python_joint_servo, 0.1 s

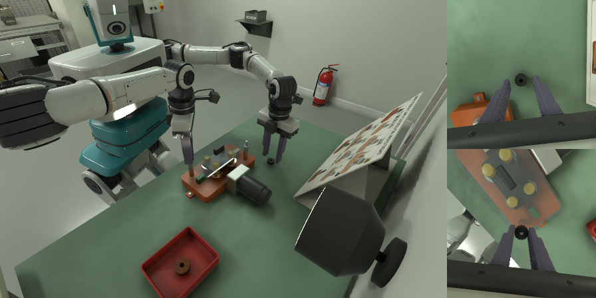R joints 116 31 -101 116 -69 83 54, 359 -90 114, -1 -1 -100, 47 -89 0, 26. L joints 93 18 -93 65 -87 89 118, 571 113 40, 0 0 -100, 95 -32 0, 44. Torso joints 241. Base. Camera 692 -508 575, -35 69 -64, 89 45 -1
right.servo_j([2.022, 0.534, -1.762, 2.027, -1.196, 1.454, 0.947])
right.gripper.move(0.026)
left.servo_j([1.625, 0.317, -1.625, 1.137, -1.510, 1.555, 2.063])
left.gripper.move(0.044)
torso.move(0.241)
base.move(0.000, 0.000, 0.000)

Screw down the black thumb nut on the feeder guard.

right.servo_j([2.027, 0.534, -1.768, 2.027, -1.193, 1.449, 1.006])
right.gripper.move(0.019)
